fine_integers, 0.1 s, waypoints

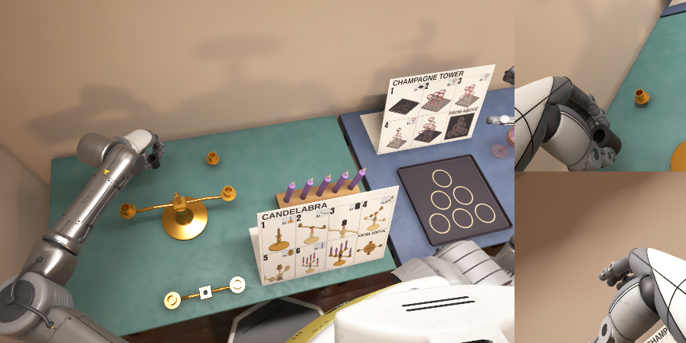R 316 -593 558, 86 51 -11, 51 -80 30, 104, tips 9 -10 133, 25 112 135, 7 113 135, -11 113 131. L 729 143 220, -3 -4 -100, -60 80 -1, 24, tips 15 -29 134, 25 -70 135, 7 -70 135, -11 -47 60. Base. Camera 185 171 1123, 36 -28 -89, -50 -86 7
31623,-59315,55816,-20429,-9152,-19846,10370,877,-988,13310,2490,11223,13492,653,11267,13535,-1139,11307,13135,72864,14325,22021,9825,-29359,455,2438,1508,-2941,13417,2530,-6959,13489,666,-7040,13521,-1105,-4692,6041,0,0,0

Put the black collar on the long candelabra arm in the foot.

31623,-59317,55820,-20441,-9164,-19850,10370,878,-985,13311,2491,11221,13493,655,11266,13535,-1140,11305,13136,70058,14016,23686,8160,-29697,449,995,1608,-4337,13006,2467,-6480,13405,640,-6244,13222,-1103,-4624,6035,-1,-42,4
